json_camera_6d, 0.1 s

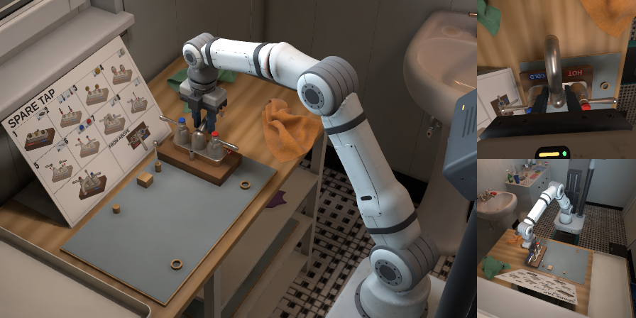R -87 -86 1727, -1 74 67, 85 36 -39, 32. Base. Camera 1215, 1 -74 -67
{"arm": {"position": [-0.087, -0.086, 1.727], "rotation": [0.527, -0.569, 0.631, 0.850, 0.359, -0.385], "gripper": 0.032}, "base": [0.000, 0.000, 0.000]}

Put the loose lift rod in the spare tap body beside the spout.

{"arm": {"position": [-0.090, -0.103, 1.709], "rotation": [0.478, -0.617, 0.625, 0.878, 0.326, -0.349], "gripper": 0.032}, "base": [0.000, 0.000, 0.000]}
